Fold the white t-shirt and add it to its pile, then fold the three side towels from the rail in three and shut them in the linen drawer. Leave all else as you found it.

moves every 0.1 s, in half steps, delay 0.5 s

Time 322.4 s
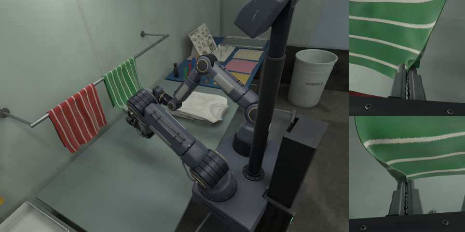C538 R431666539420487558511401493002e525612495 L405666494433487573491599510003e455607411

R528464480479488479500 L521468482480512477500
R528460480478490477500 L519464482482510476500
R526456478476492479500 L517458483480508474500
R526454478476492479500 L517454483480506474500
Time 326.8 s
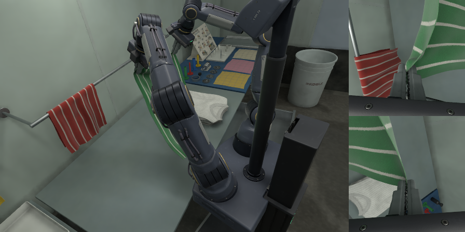C538 R484595495460585535437447557002e580574468 L446594452460584536562554443003e487575361

hold
hold
hold
hold
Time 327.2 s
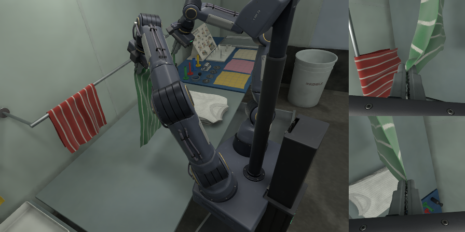C538 R484595495460585535437447557002e580574468 L446594452460584536562554443003e487575361

hold
hold
hold
hold
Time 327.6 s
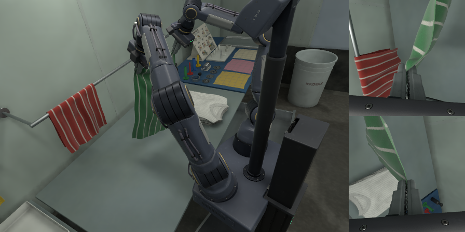C538 R484595495460585535437447557002e580574468 L446594452460584536562554443003e487575361

hold
hold
hold
hold
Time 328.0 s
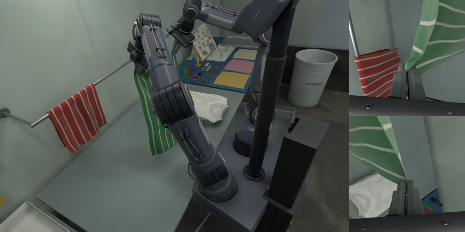C538 R484595495460585535437447557002e580574468 L446594452460584536562554443003e487575361

hold
hold
hold
hold
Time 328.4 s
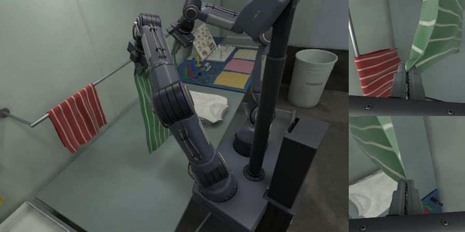C538 R484595495460585535437447557002e580574468 L446594452460584536562554443003e487575361

hold
hold
hold
hold
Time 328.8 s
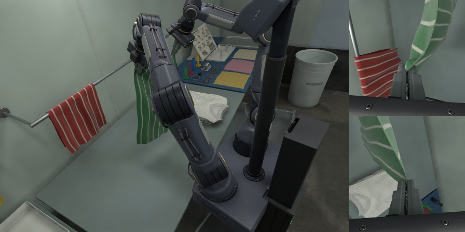C538 R484595495460585535437447557002e580574468 L446594452460584536562554443003e487575361

hold
hold
hold
hold
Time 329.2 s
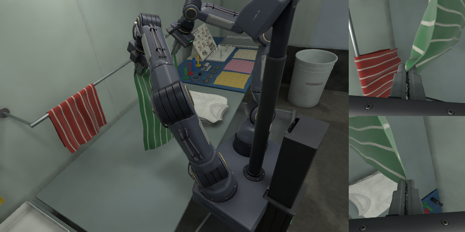C538 R484595495460585535437447557002e580574468 L446594452460584536562554443003e487575361

hold
hold
hold
hold
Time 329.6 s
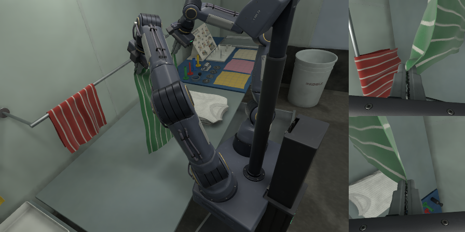C538 R484595495460585535437447557002e580574468 L446594452460584536562554443003e487575361

hold
hold
hold
hold
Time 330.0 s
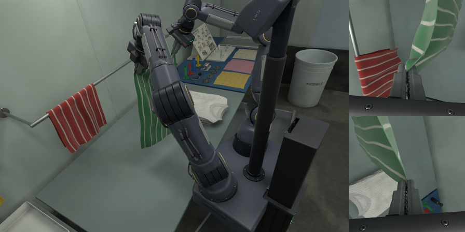C538 R484595495460585535437447557002e580574468 L446594452460584536562554443003e487575361

hold
hold
hold
hold
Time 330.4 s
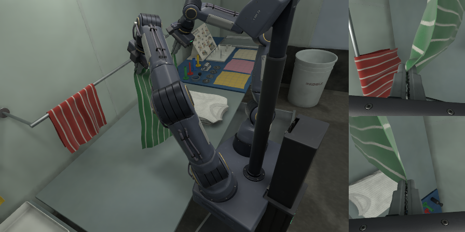C538 R484595495460585535437447557002e580574468 L446594452460584536562554443003e487575361

hold
hold
hold
hold
